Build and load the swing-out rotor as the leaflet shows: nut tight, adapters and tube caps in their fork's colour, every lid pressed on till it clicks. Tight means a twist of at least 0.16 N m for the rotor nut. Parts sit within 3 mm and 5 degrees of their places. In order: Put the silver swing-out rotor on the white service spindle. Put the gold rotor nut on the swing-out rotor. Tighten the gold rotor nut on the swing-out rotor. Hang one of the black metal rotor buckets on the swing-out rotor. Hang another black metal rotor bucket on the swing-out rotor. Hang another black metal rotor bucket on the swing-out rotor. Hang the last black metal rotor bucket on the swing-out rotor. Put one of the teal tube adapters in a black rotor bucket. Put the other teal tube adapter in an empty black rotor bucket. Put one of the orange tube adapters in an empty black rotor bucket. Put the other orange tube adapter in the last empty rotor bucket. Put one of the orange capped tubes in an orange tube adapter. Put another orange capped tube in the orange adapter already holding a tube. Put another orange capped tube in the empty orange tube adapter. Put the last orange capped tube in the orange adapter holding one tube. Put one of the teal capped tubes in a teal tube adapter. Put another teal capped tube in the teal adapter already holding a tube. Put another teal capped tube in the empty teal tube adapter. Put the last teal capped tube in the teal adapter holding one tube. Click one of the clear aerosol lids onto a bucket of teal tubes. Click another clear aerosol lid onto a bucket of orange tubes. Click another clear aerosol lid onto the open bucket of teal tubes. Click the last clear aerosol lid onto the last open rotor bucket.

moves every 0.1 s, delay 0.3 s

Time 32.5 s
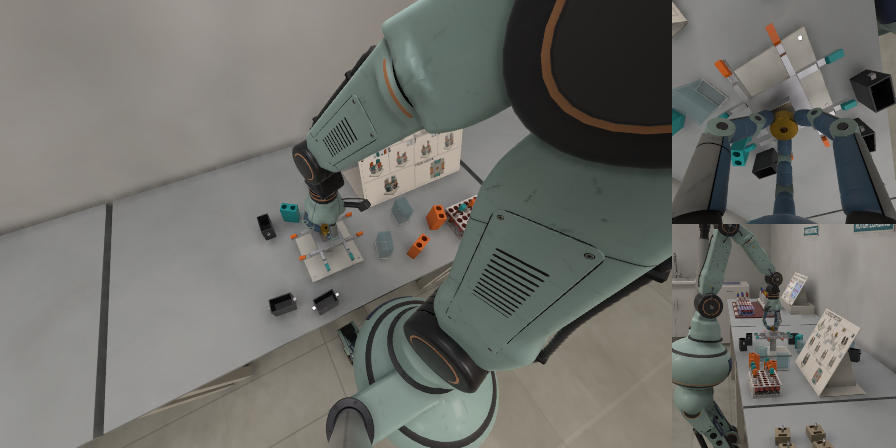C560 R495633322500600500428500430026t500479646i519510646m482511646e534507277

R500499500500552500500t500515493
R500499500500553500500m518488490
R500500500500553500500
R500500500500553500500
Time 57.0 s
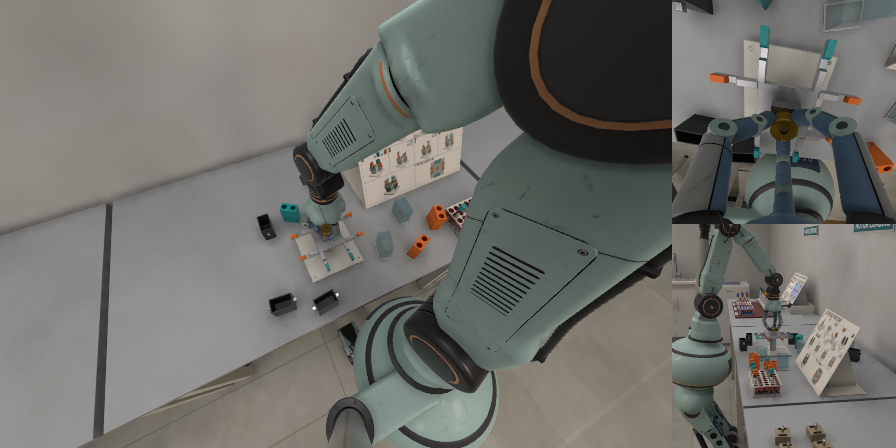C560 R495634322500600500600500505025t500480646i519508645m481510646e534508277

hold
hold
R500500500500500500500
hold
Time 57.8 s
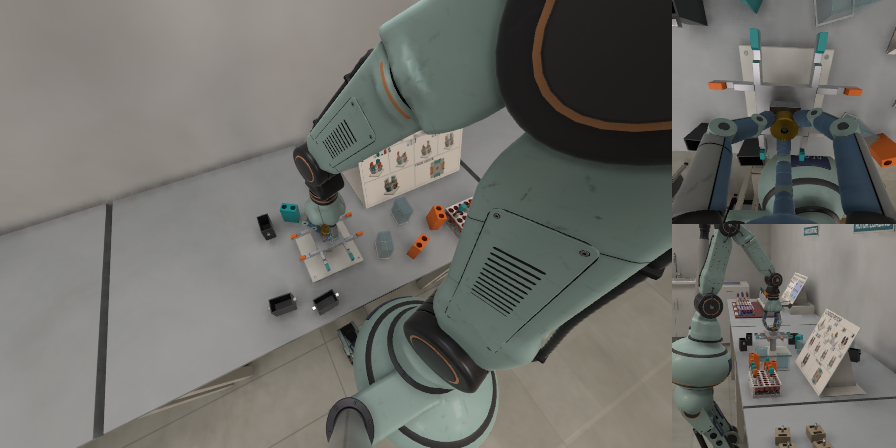C560 R495634322499600500600501494025t500480646i519510646m482510646e534507277

R500498500t500506498i492499498m506494497
R500497500t500499500i501500500m499500500
R500496500t500497500i502501500m497501500
R500495500t500496499i503502499m496502499
R500493500t500486500i512507500m489507500
R500485499t500488500i511507500
R498477497500499500500i507505500
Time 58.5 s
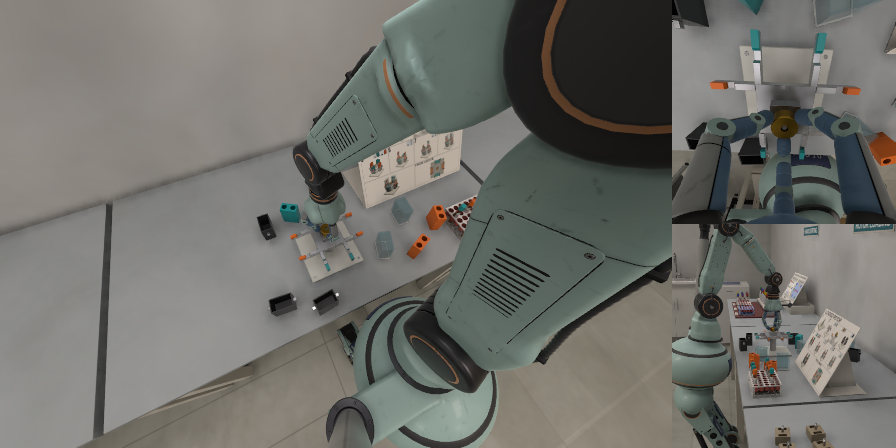C560 R495633322499600500600501494031t500477646i521511646m479512646e535507276

R490476485500494500500i502502500
R480480471500489500500m499500500
R471493460500489500500
R467505454499491500500
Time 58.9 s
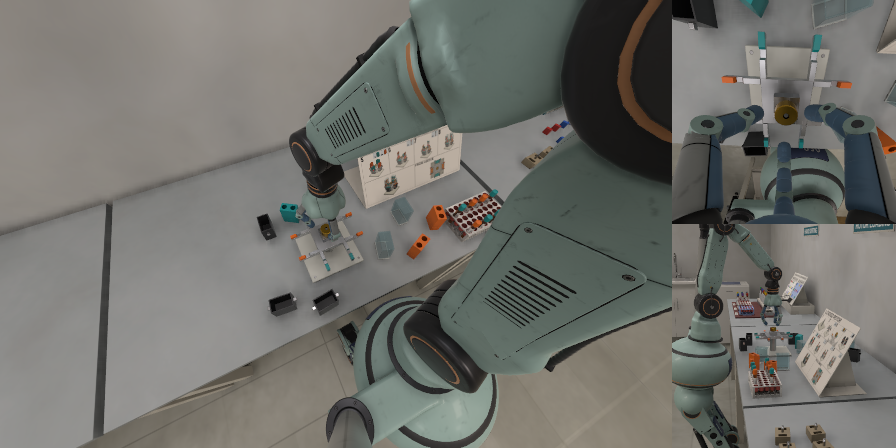C560 R493624319499600500600501497054t500465646i531517646m470518647e539506270

R465512452499492500500
R466516452499493500500
R467520453499493500500
R468524456499492500500
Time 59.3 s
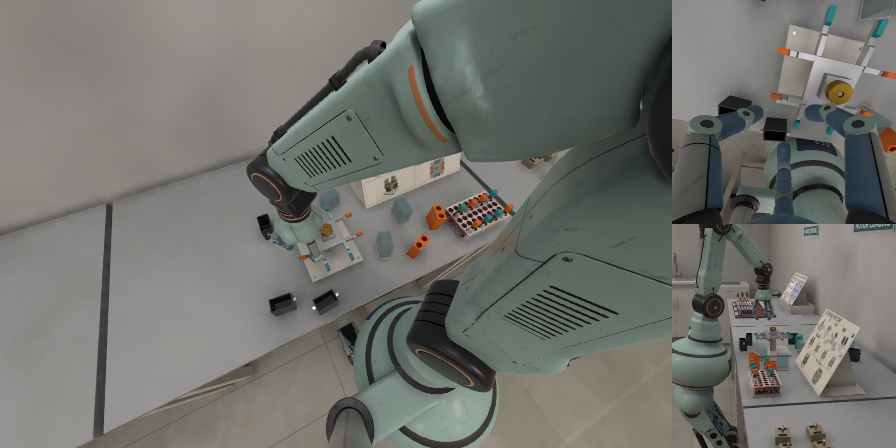C560 R479624300500600501599500512055t500465646i531518646m469518647e538505269

R473530463499491501500
R480533472499491501500
R487527482499493501500
R492519489499495501500
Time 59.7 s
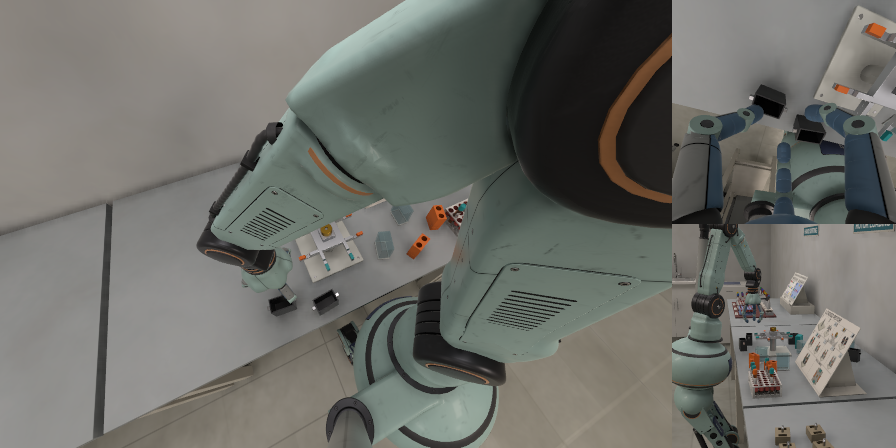C560 R465635282501600501597499524055t500465646i531518646m469518647e524508271

R497510495
hold
hold
R500500500
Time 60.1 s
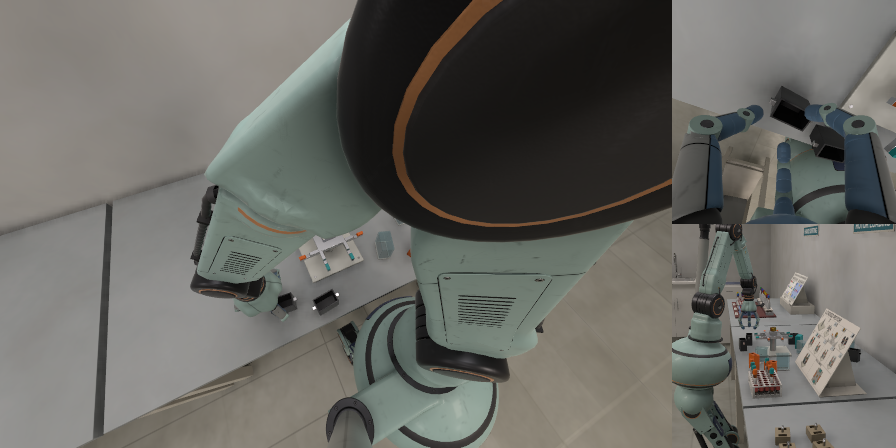C560 R461643276500600500595500532055t500465646i531518646m469518647e515511272

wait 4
R500501500
hold
hold
hold
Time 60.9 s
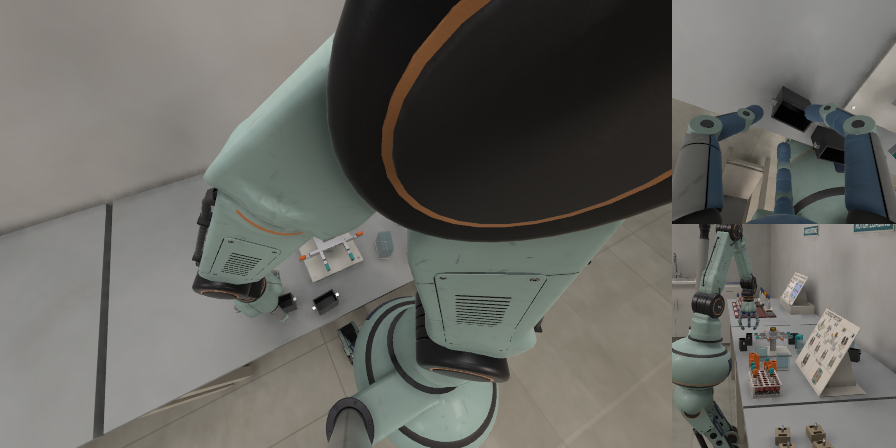C560 R461643276500600500595500531055t500465646i531518646m469518647e514512272

R501506501500499500500
R502513502
R501517502500499500500
R500518501
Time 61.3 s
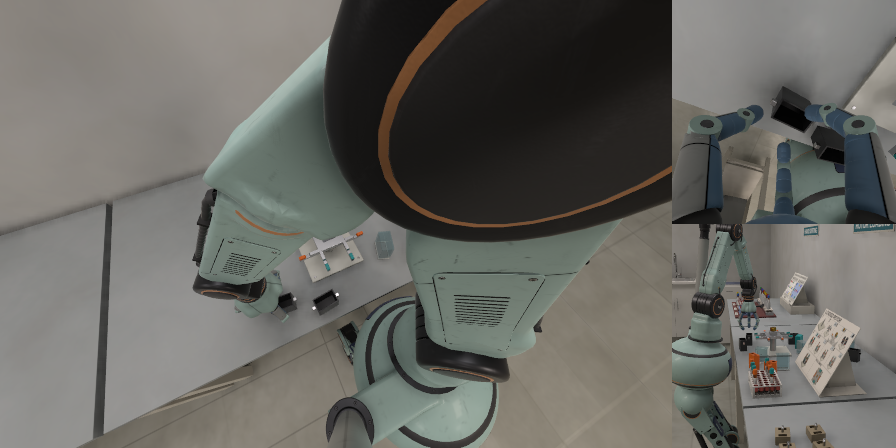C560 R462645276500600500595500532055t500465646i531518646m469518647e513512272

R500513500
R501507500
R501503500
hold
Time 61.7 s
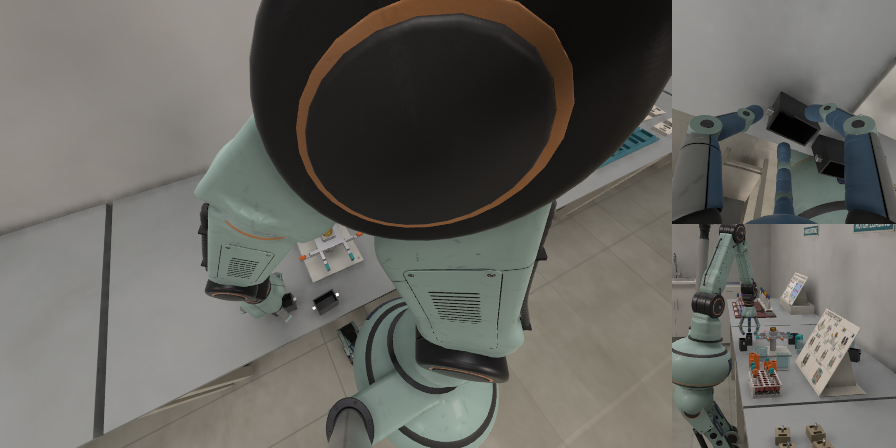C560 R462651277500600500594500533055t500465646i531518646m469518647e508515273

hold
Rt500511500i490495500m510494500
hold
Rt500512500i490494500m511494500
Rt500500499i499500500m502499499
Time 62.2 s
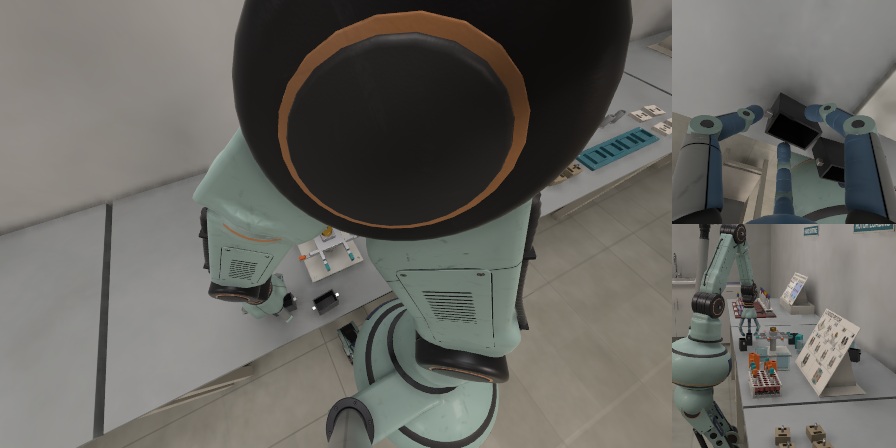C560 R462652277500600500594500533055t500465646i531518646m469518647e507515273

Rt500503498i493496497m508496496
Rt500509495i485492492m516492491
Rt500513494i481490490m520490489
Rm519491491
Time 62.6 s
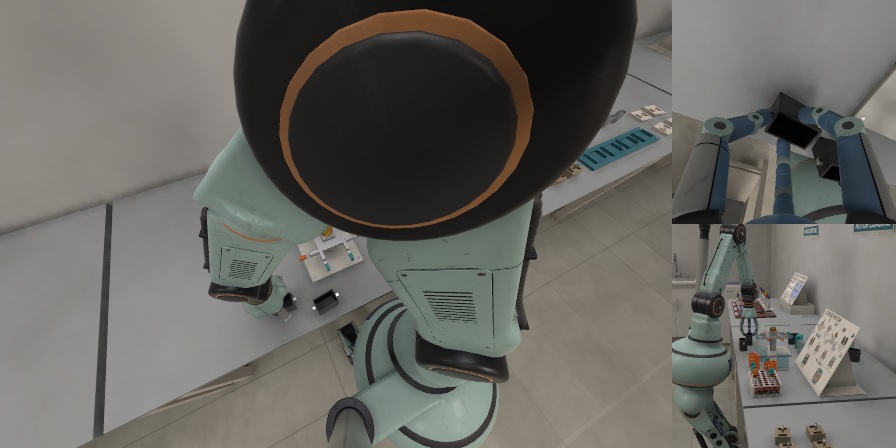C560 R462652277500600500594500533038t500475646i525514647m475513647e507515273

R500493501t500511496m518492492
R500482502t500510496
R498470508501501499500i482492492
R496459518501503497500
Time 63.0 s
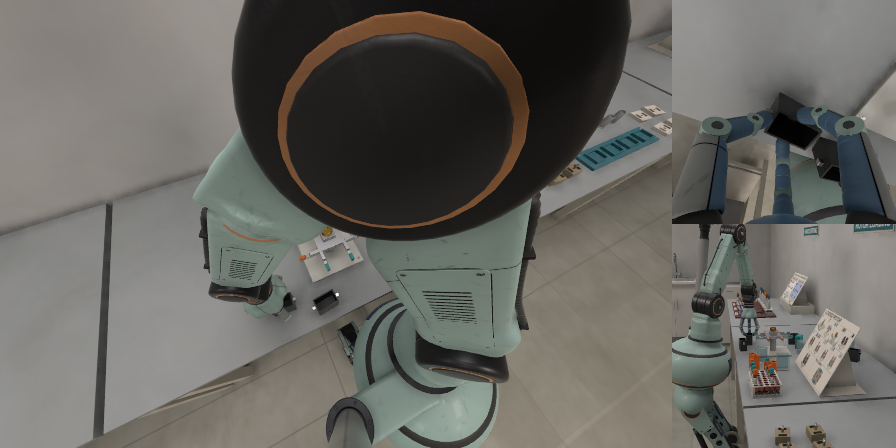C560 R462652277500600500594500533034t500477644i524512646m477511645e508515273

R496454528501503496500
R498454537502502497500
R504460543502499499500
R512468549501494500500
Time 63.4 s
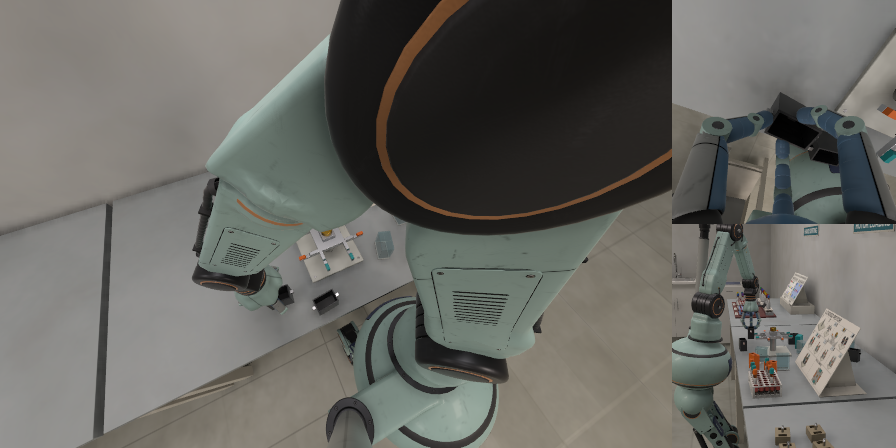C560 R461640281501600501595498531033t500477645i524512646m477511645e516511273

R519475554500491502500i481493492m519493492
R523481555500488503500
R526487555501488503500
R528493555501490502500
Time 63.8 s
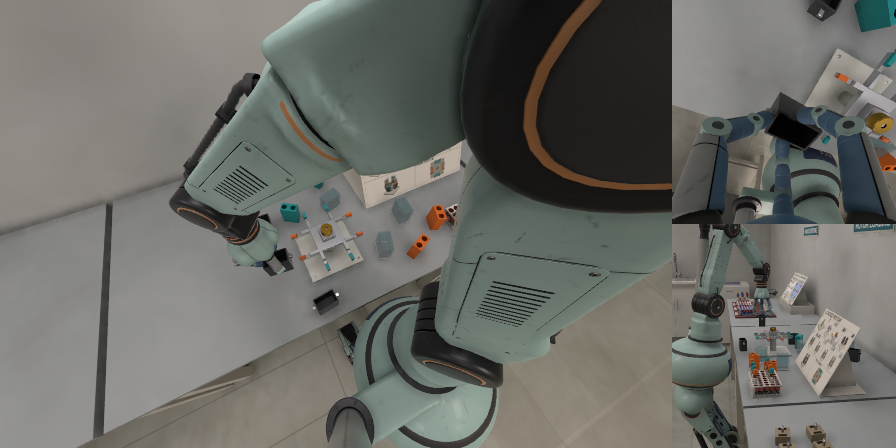C560 R464621302502600502594497535033t500477645i524512646m477511645e529508273

R527502550500495500500
R525513540500503497500
R521519529500507496500
R513518517501506496500
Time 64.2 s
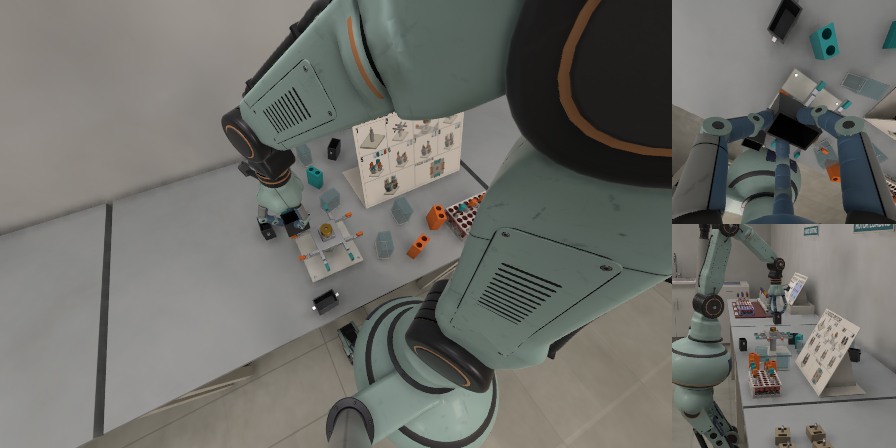C560 R476616326498600502588501548033t500478644i523512646m477511645e532508277

R507513508
R502506502501501499500
hold
R500500500i481494492m519494492
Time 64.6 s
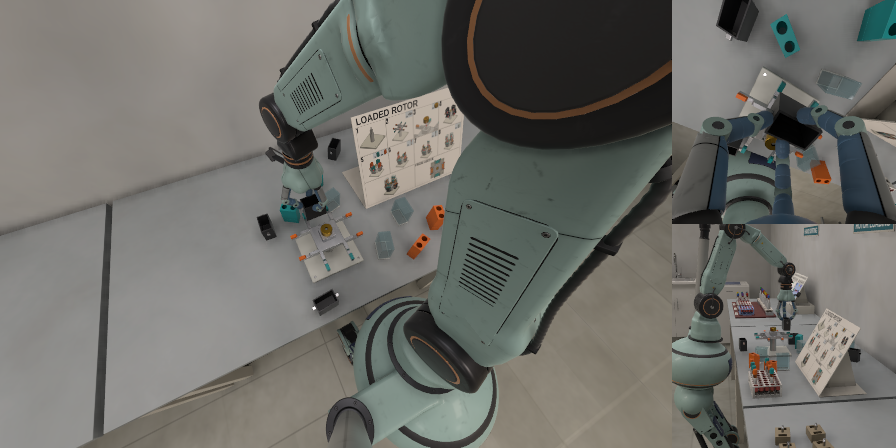C560 R484624336502600501591497542033t500478644i523512646m477511645e529510283

hold
hold
hold
hold
R500500500
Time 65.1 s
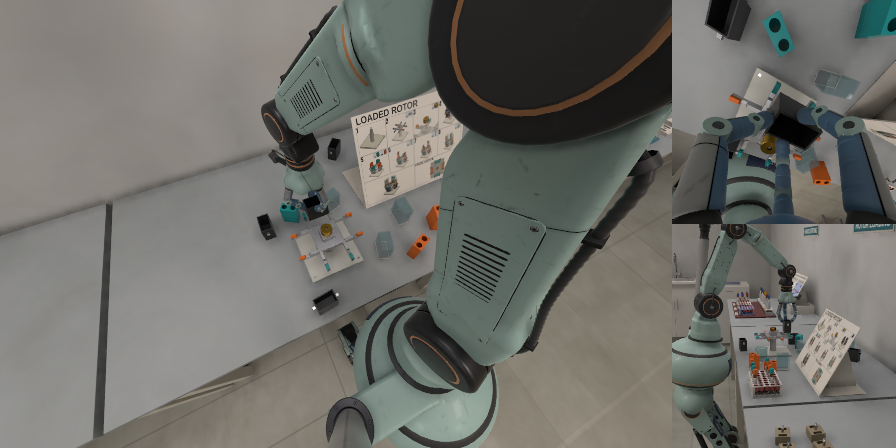C560 R484624337503600501591497541033t500478644i523512646m477511646e529510283

R500501500
R500503500
R500505500
R500505500i480494491m520495491
R500505500
R500505500
R500505500
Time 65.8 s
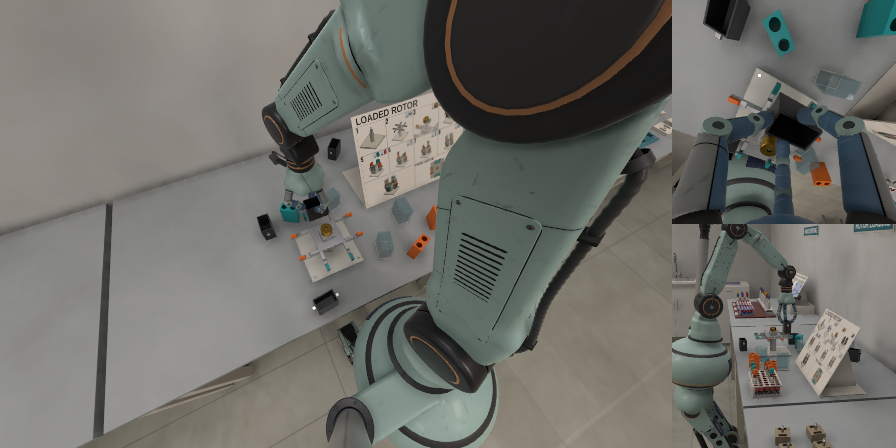C560 R484626337503600501591497541033t500478644i523512646m477511646e528511284

R500505500
R501506500
R501506500
R500505500
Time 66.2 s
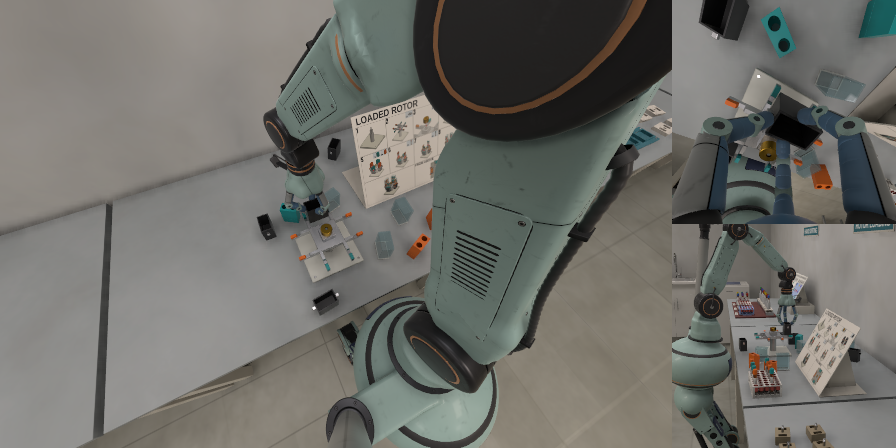C560 R484629337503600501591497541033t500478644i523513646m477512646e527511285

R500505500
R500505500500500501500
R500505500
R500505500
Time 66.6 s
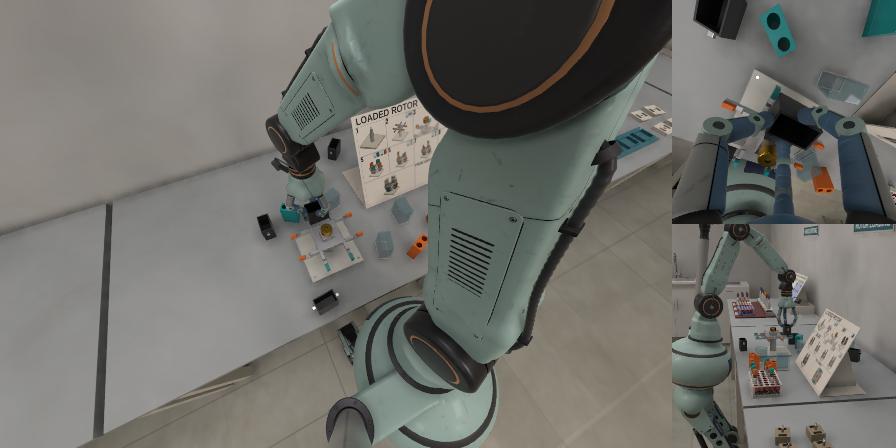C560 R484631337503600501591497541033t500478644i523513646m477512646e526512286

R500505500
R500505500
R501505500
R501505500
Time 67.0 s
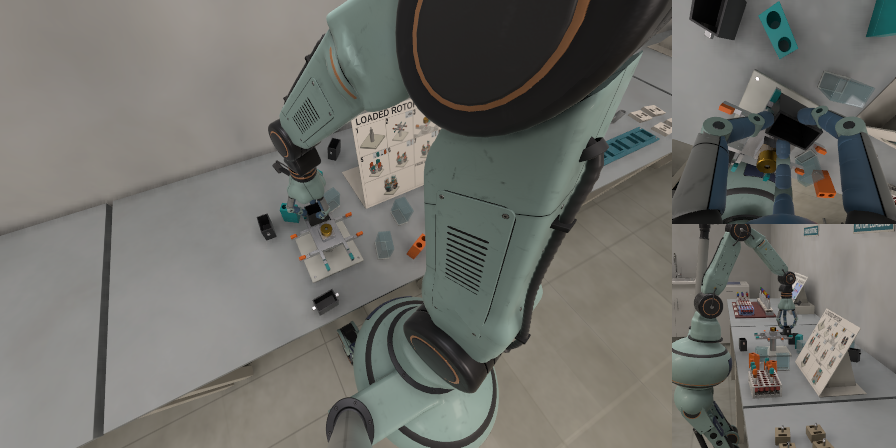C560 R484634337502600501591498541033t500478644i523513646m477512646e525512287

R500505500
R500505500
R500505500
R500506500t500508496i479494490m521495491
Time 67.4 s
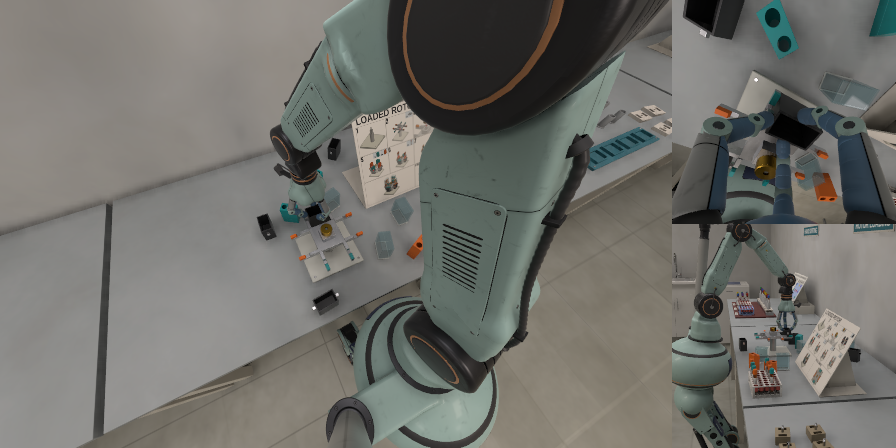C560 R484636337502600501591498541033t500478644i523513646m477512646e524513289

R500506500
R500505500
R500504500500500501500
hold
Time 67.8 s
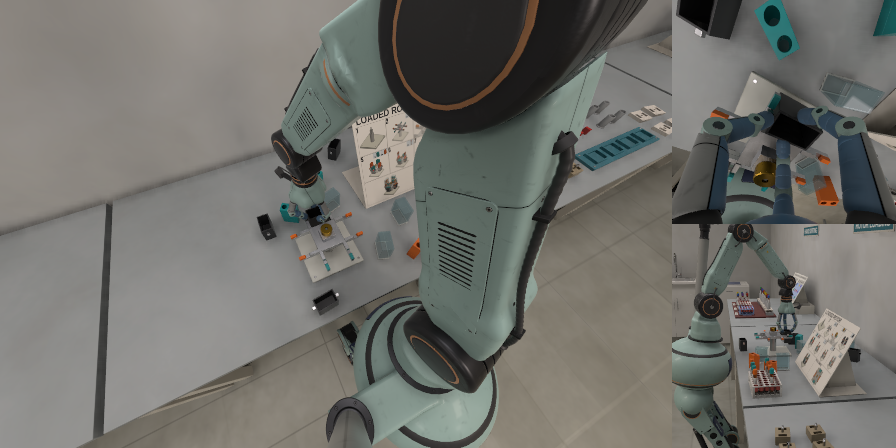C560 R484639337502600501591498541033t500479644i523513646m477512646e523514290

R500500500
hold
R500500500t500506498i479494491
hold
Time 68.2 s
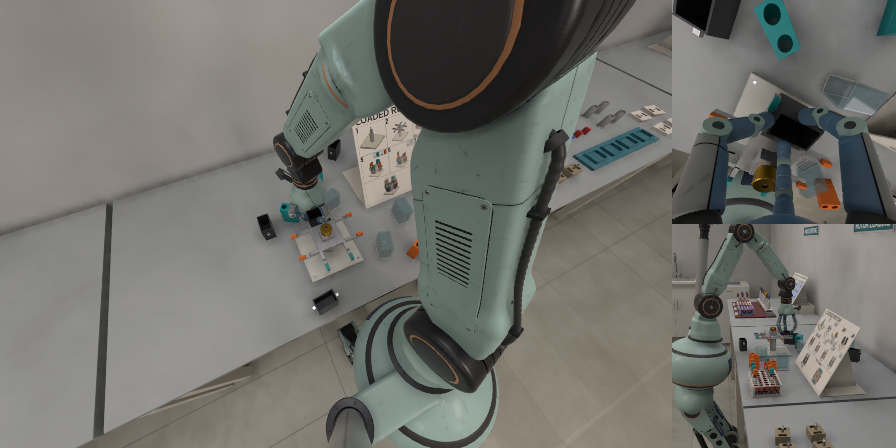C560 R484640337501600501591499541033t500479644i523513645m477513645e523514290

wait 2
R500499500t500505498i483494493m516494493
Rt500502499i493498498m507498498
R500498500t500499500i501500500m499500500
R500497500t500497500i502502500m498502500
R500496501t500495500i504502500m496503500
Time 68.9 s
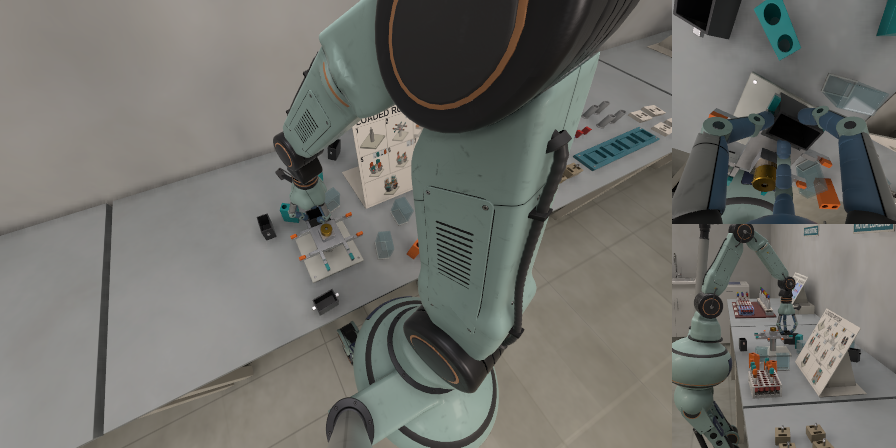C560 R484639337501600501591499541034t500479644i524513645m477512646e523514290

R500494500500499500500t500490501i506504500m494504500
R499486500500497500500t500491502i505503501m495504501
R496479500500493500500t500493502i502502501
R489475499500482500500
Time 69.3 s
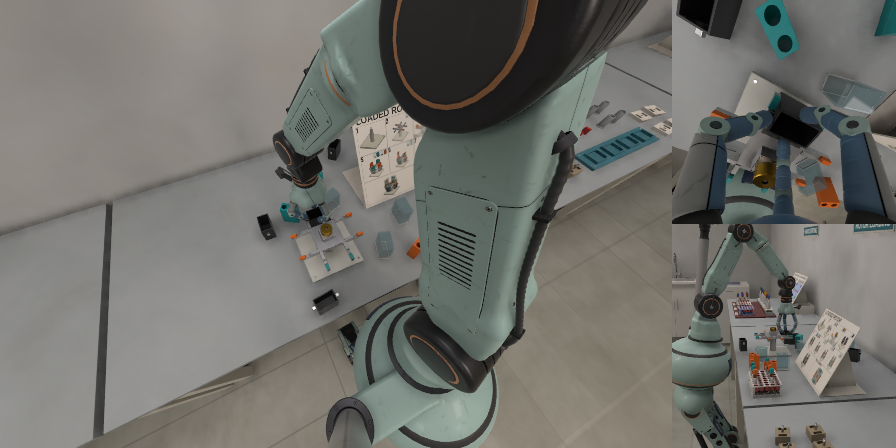C560 R484638337501600501591499541042t500474644i527515646m474515646e524513289

R482476498499471499500
R471482498499464499500t500499500
R461490498499460500500
R453502497499460500500i501500500
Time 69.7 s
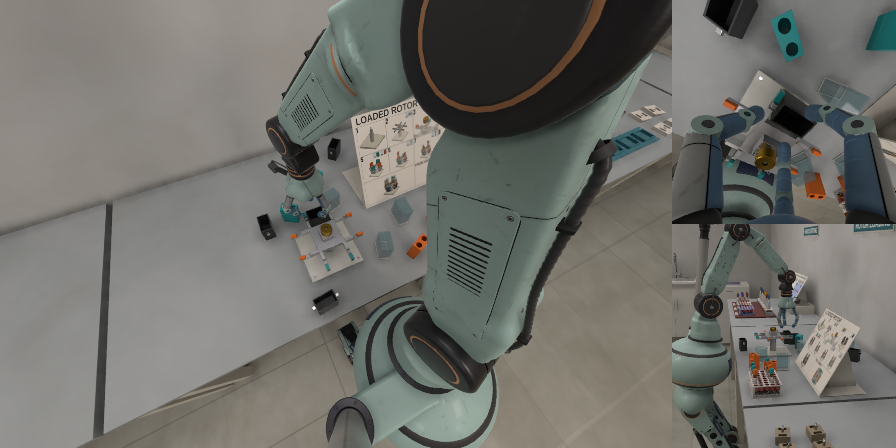C560 R482630337501600502584498554054t500466646i530518647m470518647e526512286

R447512496499459501500
R453520496499460501500
R463525497499461501500
R475528498499465501500
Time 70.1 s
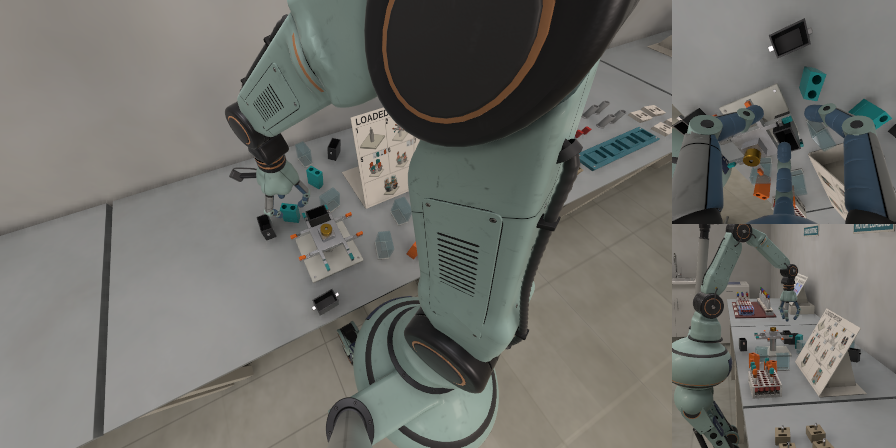C560 R466625336501600501540498592054t500465646i530518647m470518647e519514288

R484528499500469501500
R490523500500478501500
R494518499500486501500
R498509499500493501500
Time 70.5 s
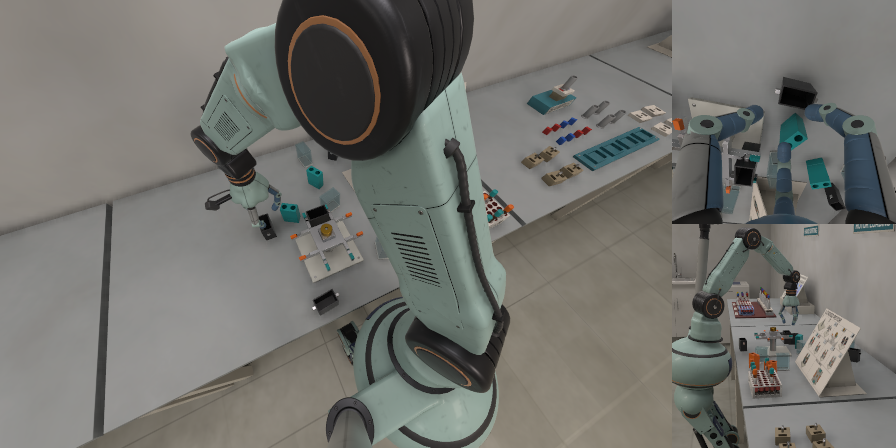C560 R448637334501600500478500597055t500465646i531518647m470518647e504524294

hold
hold
hold
hold
